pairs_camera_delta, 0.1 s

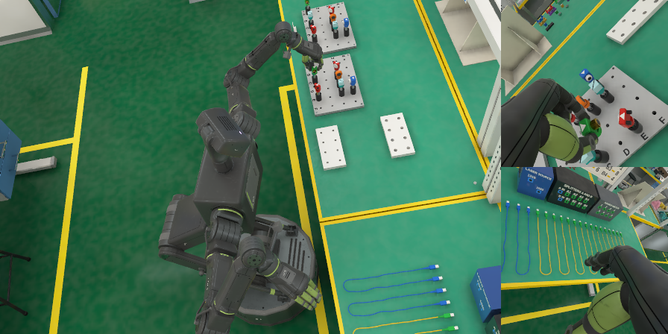R 140 347 1460, 19 53 83, 86 31 -40, 96, tips 15 -12 123, 21 106 124, 4 106 125, -13 107 122, -28 104 102. L 266 -410 2117, 19 54 82, -98 1 22, 8, tips 15 -31 124, 16 -63 125, 7 -45 63, -10 -43 56, -22 -42 51. Camera 1750, -19 -53 -83

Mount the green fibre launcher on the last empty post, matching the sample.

R: position x=+0 y=+0 z=+0 | L: position x=-3 y=-47 z=+27 rotation rx=-0.4 ry=-2.4 rz=-3.2 grip=-8 thumb thumb_x=+1 thumb_y=-12 thumb_z=-4 index index_x=+2 index_y=+12 index_z=-4 middle middle_x=+0 middle_y=+0 middle_z=+0 ring ring_x=+0 ring_y=+0 ring_z=+0 little little_x=+0 little_y=+0 little_z=+0
